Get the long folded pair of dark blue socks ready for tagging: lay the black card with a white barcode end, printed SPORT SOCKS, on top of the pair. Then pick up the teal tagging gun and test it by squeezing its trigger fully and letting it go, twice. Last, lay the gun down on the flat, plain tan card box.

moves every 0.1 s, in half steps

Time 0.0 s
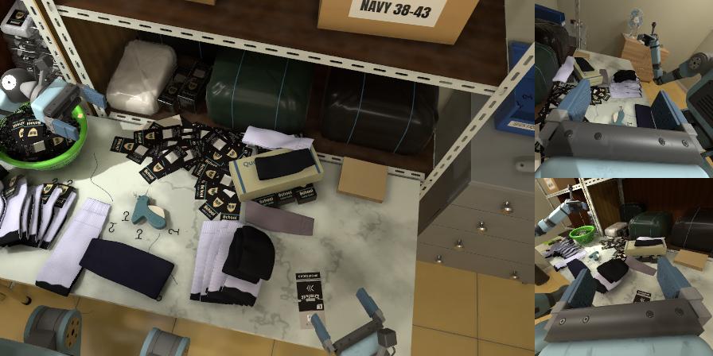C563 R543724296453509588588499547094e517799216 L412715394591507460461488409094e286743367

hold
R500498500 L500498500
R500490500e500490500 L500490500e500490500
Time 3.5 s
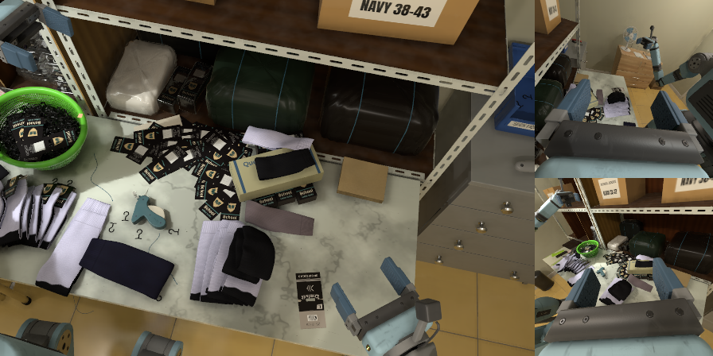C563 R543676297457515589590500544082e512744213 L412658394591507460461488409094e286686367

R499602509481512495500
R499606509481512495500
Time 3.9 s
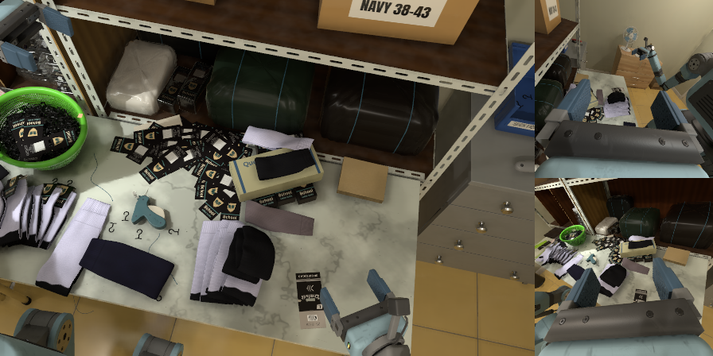C563 R543699299466529590594503534082e499748206 L412658394591507460461488409094e286686367

R498606510480512493500
R499606509481512495500e453508481
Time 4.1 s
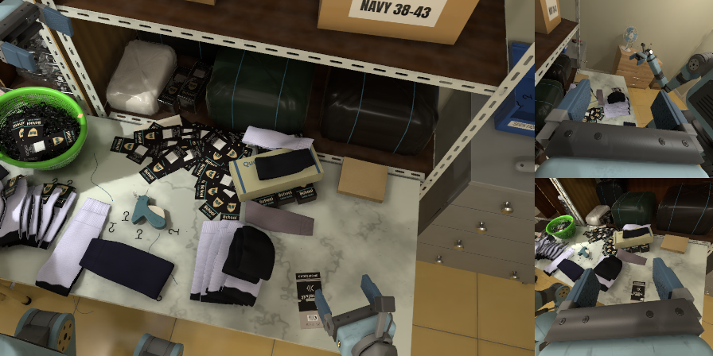C563 R543711300471536589595503530082e494749203 L412658394591507460461488409094e286686367

R501606508481514495500e454508485
R501606506480514493500e459506485
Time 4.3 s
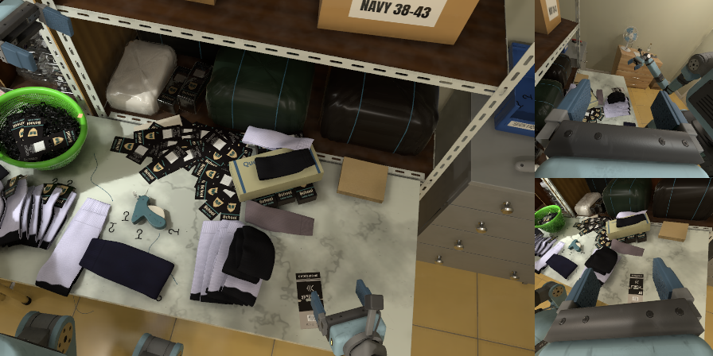C563 R543723301476543587597503525082e488750201 L412658394591507460461488409094e286686367

R499604507478512494500e461506490
R499604507479512496500e465506493
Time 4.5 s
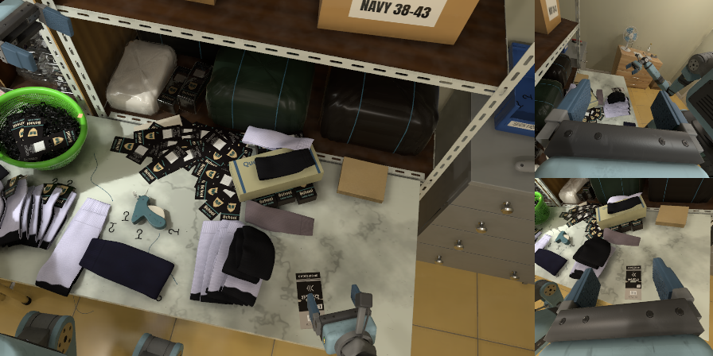C563 R543732302480549585598502521082e484751200 L412658394591507460461488409094e286686367

R499606507481514495500e465506495
R499604507481514495500e469508498
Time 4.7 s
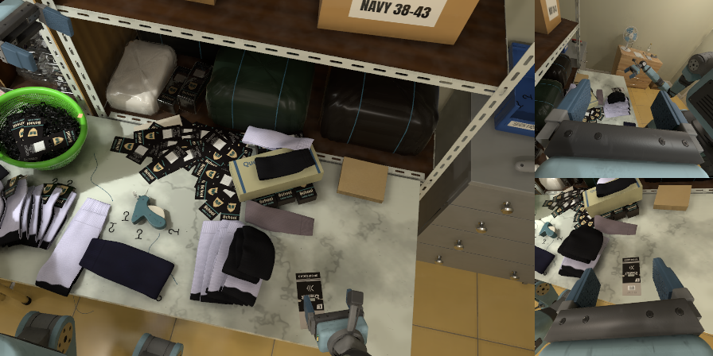C563 R543747303487557581599502515082e480752200 L412658394591507460461488409094e286686367

R499590507482510494500e476508504
R500574504485508495500
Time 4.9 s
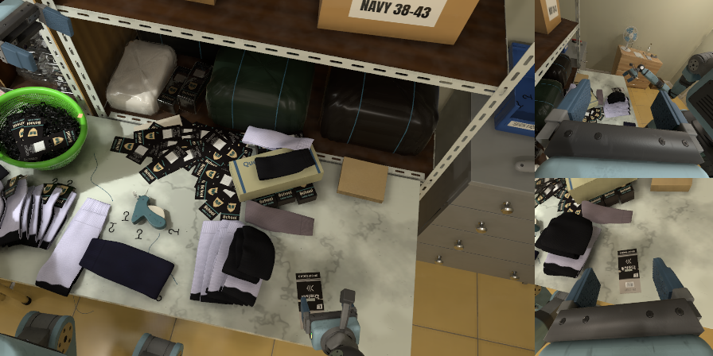C563 R542758304491563577599501511082e477752200 L412658394591507460461488409094e286686367

R500552504490508498500
R499532503495504498500
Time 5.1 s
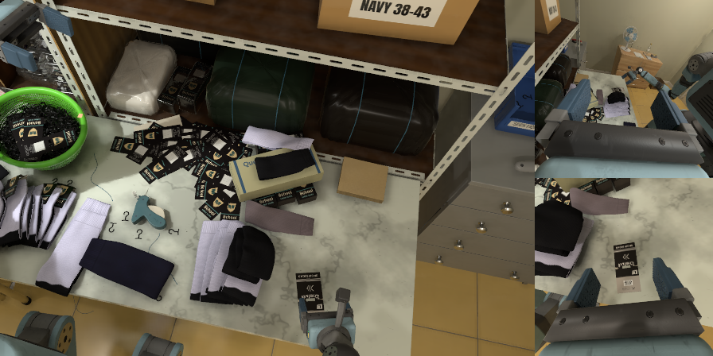C563 R542764304494566575600501508082e476753200 L412658394591507460461488409094e286686367

R500514500497502499500
hold
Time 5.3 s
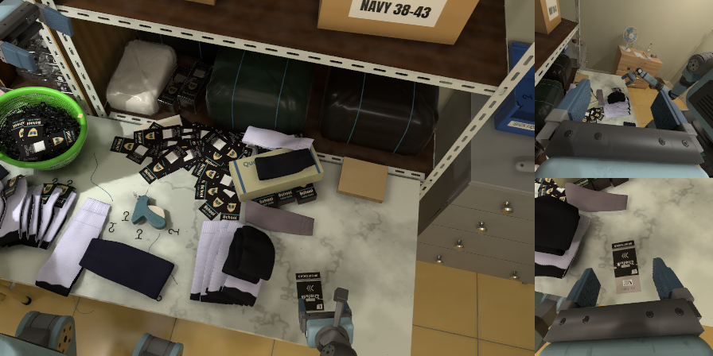C563 R542766304495567574600500507082e475753200 L412658394591507460461488409094e286686367

hold
hold
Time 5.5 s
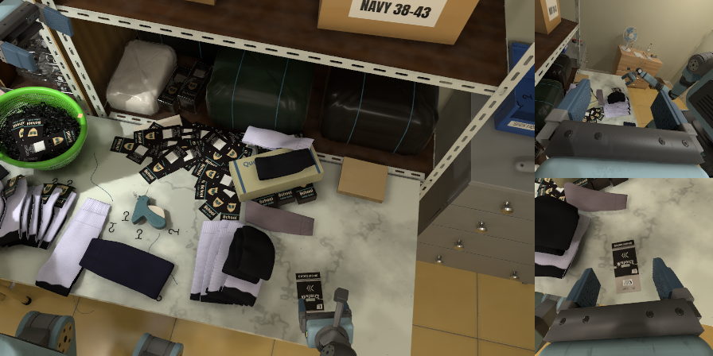C563 R542766304495567574600500507082e475753200 L412658394591507460461488409094e286686367

R496524517
R493552534
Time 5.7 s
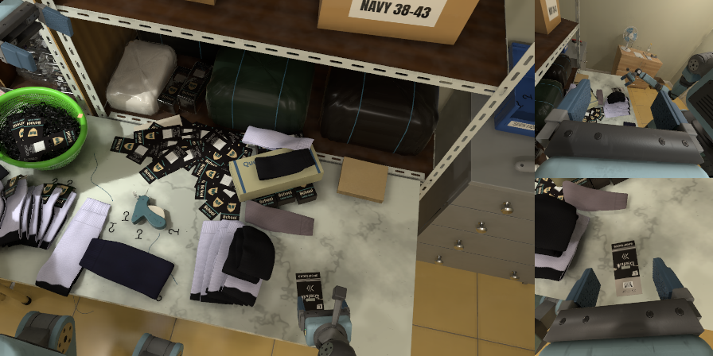C563 R542768306495567574600500507082e475754201 L412658394591507460461488409094e286686367

R491568541500502500500e484516535
R490570539e481516538
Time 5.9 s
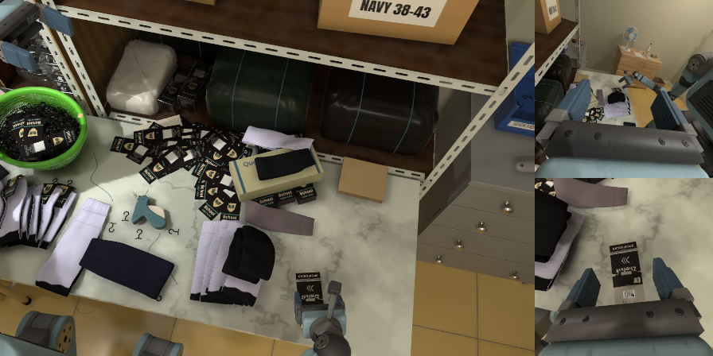C563 R541776310495567574600500506082e473755205 L412658394591507460461488409094e286686367

R493558529
R496542517
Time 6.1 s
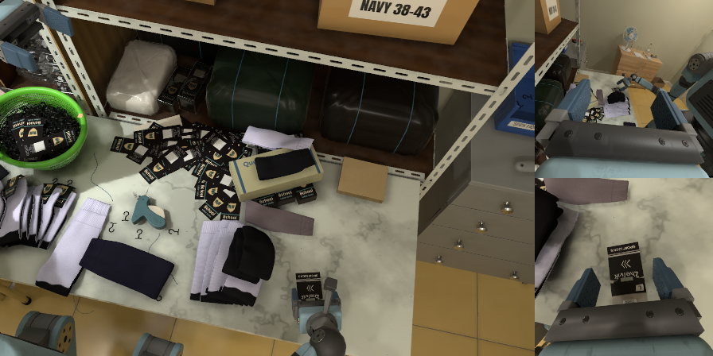C563 R540782314495567574600500506082e472757209 L412658394591507460461488409094e286686367

R497538508
R500534504
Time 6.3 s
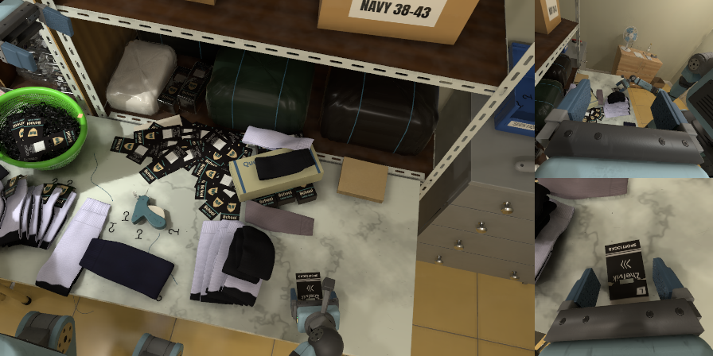C563 R540788315495567574600500506082e472757210 L412658394591507460461488409094e286686367

R501520502
hold
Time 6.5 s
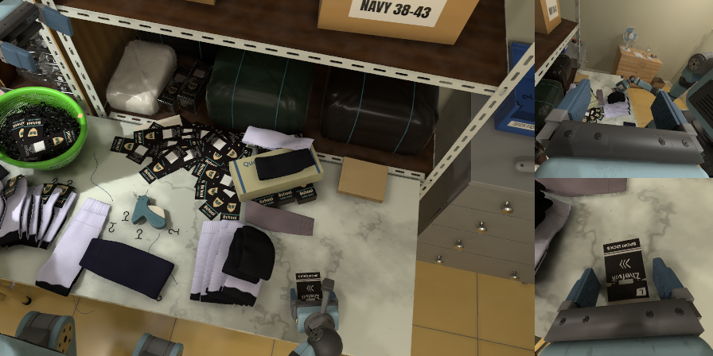C563 R540789315496566575600500506082e471757210 L411658394591507460461488409094e286686367

R500506500498500501500
hold
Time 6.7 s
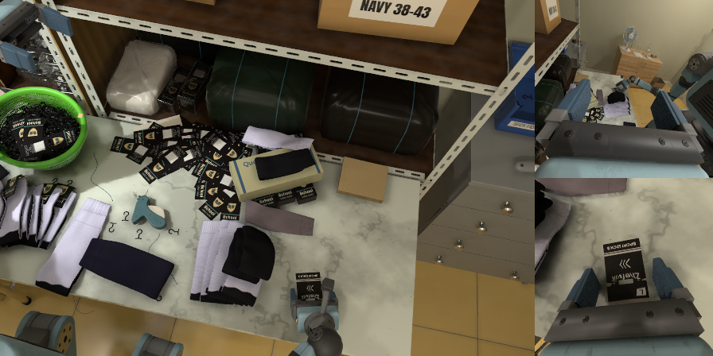C563 R540789315496567574600500506082e472757210 L412658394591507460461488409094e286686367

hold
R500502500
R500502500500500500472
hold
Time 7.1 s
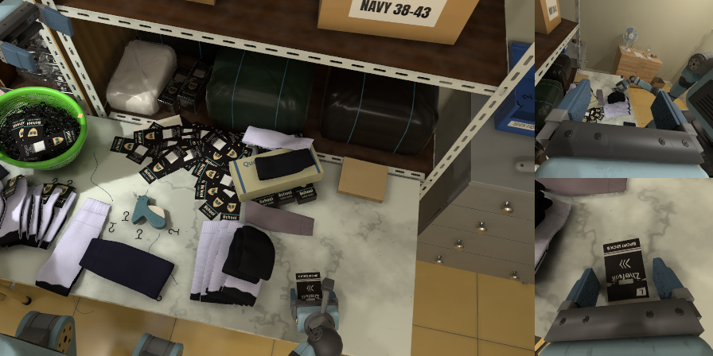C563 R540789315496567574600500506082e472757210 L412658394591507460461488409094e286686367

R500500500
hold
